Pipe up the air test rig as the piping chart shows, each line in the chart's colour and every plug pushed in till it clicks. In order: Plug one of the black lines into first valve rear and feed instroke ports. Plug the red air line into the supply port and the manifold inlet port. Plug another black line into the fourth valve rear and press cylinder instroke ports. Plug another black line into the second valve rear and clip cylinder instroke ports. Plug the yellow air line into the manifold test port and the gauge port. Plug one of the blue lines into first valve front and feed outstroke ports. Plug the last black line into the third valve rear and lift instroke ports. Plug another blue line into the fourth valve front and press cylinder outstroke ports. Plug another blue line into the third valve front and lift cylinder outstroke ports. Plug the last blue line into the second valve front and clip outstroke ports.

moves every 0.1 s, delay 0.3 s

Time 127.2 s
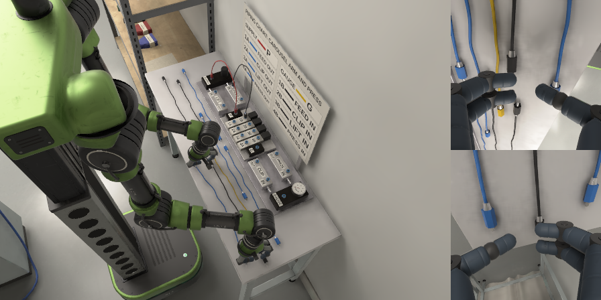C557 R531817340529596495588476542021t500480630i512519630m488518630e445743355 L478817443513596526415524454021t500520630i512481630m488482631e403742453

hold
hold
hold
R500512502497501507500t500502499m500499500 L500512501495501505500t500498499m500501500
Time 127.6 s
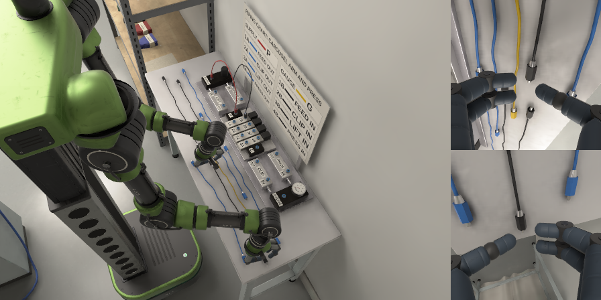C557 R535816340531595495587474542021t500480630i512519630m488518630e447742355 L482816444515595528416527454021t500520630i512481630m488482631e406742453

R502523503493501514500t500506497i500496499m500496499 L501524502490502509500t500494497i500503498m500504498
R502525503492501516500t500503499i500499500m500498500 L501527502490502508500t500498499i500501500m500501500
R501519502493500514500t500507497i500495498m500495498 L500521501t500495497i500504498m500504498
R499511501t500498502i500500501m500500501 L494512497497501502500t500500501i500500501m500500501
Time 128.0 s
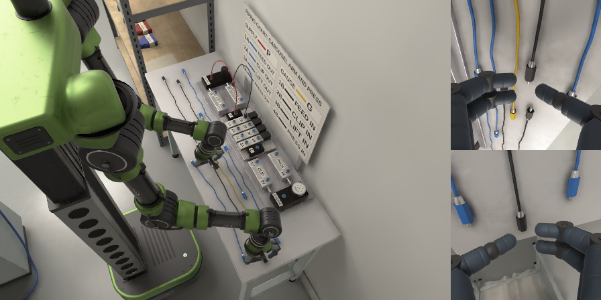C557 R534819341526596492589480542019t500482629i512518630m488518630e452742355 L482819444511596524414522453019t500518629i512482630m488483630e409741453

R497506500498500504500 L487505494t500502502i500501501
R496503499m500502501 L481501492
R497502500 L481500491500500501500i500500501
R498502500 L487501493500500506500m500499500
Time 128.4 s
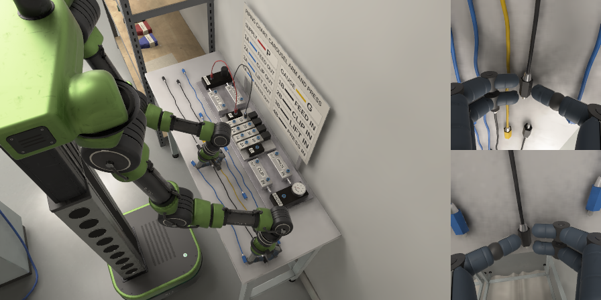C557 R535824341514598486590493543015t500484629i512516630m488515630e461740356 L482825443507598519413515453015t500516628i512483630m488485630e411741453

L495502496500499510500
L500501498500499510500
hold
hold
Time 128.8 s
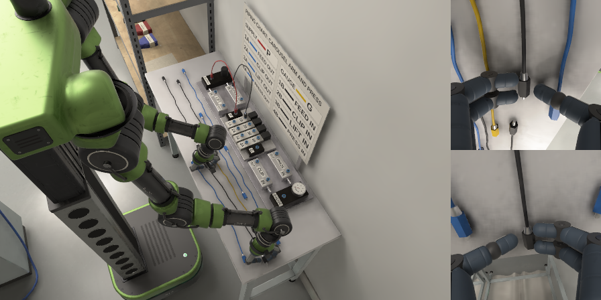C557 R534825341514598486590494542017t500482630i512516631m488516630e461740356 L477825441502598519412511453017t500518630i512483631m488484630e411741452

hold
hold
hold
R500500500t500505500i500495500m500495500 L500501501t500495500i500505500m500505500
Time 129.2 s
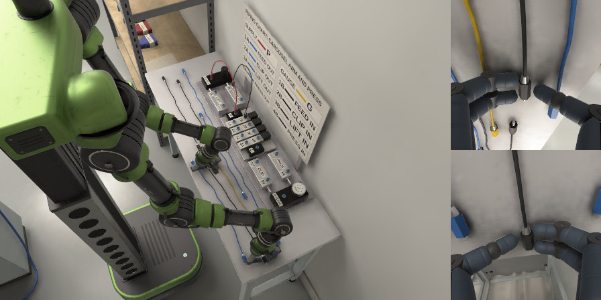C557 R534825341514598486590494542017t500482630i512516631m488517630e461740356 L477825440496598519412506453017t500518629i512483631m488483630e414740452

R501501501
R501501501t500505500i500495500m500495500 L501502500t500495500i500505500
R501502501t500505500i500495500m500495500 L501502500t500500501i500501500m500505500
R500502501t500503498i500498499m500498499 Lt500501500m500505500
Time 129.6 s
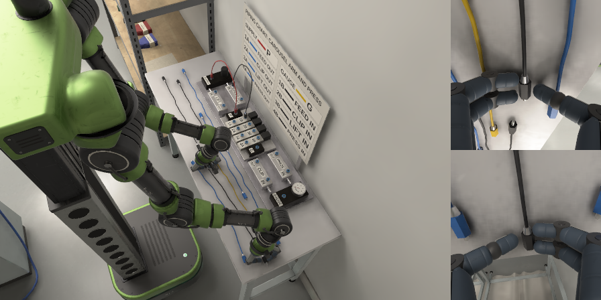C557 R534825341514598486590494542011t500485629i512514631m488514631e461740356 L477825441496598519412506453011t500514629i512486631m488486631e415740452

Lt500499500i500501499m500500499
R499500501m500498498 L500501500501500499500t500496498i500504498m500501498
R499496501501500498500t500503499i500497499m500497499 L500497499502500498500
R498488502503500494500m500497499 L500489498503500494500i500503499
